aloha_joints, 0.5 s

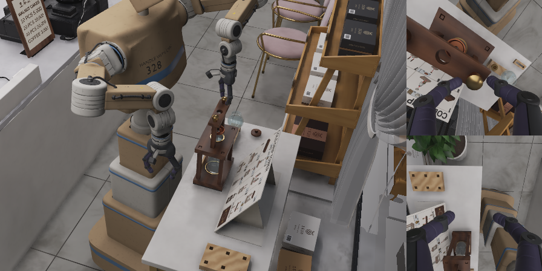R joints 124 54 -124 123 -74 13 -35, 322 -352 382, 0 0 -100, -98 -18 0, 59, tips 0 -39 146, 0 37 147. L joints 113 15 -109 121 -68 13 152, 304 137 375, 0 0 -100, -73 68 0, 37, tips 0 27 146, 0 -26 146. Torso joints 648. Base. Camera 915 -1233 1483, -34 67 -66, 87 49 5
[1.978, 0.264, -1.900, 2.115, -1.187, 0.223, 2.654, 0.30, 0.000, 0.027, 0.146, 0.000, -0.026, 0.146, 2.156, 0.940, -2.167, 2.148, -1.298, 0.219, -0.612, 0.47, 0.000, -0.039, 0.146, 0.000, 0.037, 0.147, 0.648, 0.000, 0.000, 0.000]

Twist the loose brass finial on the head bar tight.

[1.966, 0.266, -1.884, 2.113, -1.204, 0.222, 2.825, 0.08, 0.000, 0.012, 0.143, 0.000, -0.006, 0.142, 2.156, 0.940, -2.167, 2.148, -1.299, 0.219, -0.613, 0.47, 0.000, -0.039, 0.146, 0.000, 0.037, 0.147, 0.648, 0.000, 0.000, 0.000]
